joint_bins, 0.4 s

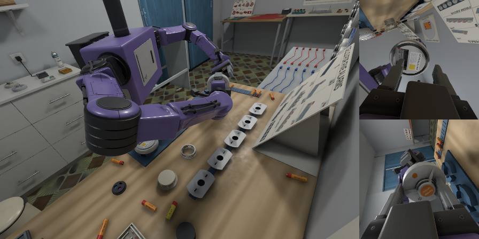R joints 99 57 60 116 26 -39 -20, 436 -19 154, 0 99 -13, 1 -13 -99, 72. L joints 86 59 71 109 28 -49 41, 455 43 151, 0 -100 0, 87 0 50, 65. Torso joints 730. Base. Camera 435 -666 485, -23 75 -62, 97 19 -13

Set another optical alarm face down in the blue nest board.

128 128 128 128 128 128 128 162 126 121 130 126 129 132 125 175 128 128 128 128
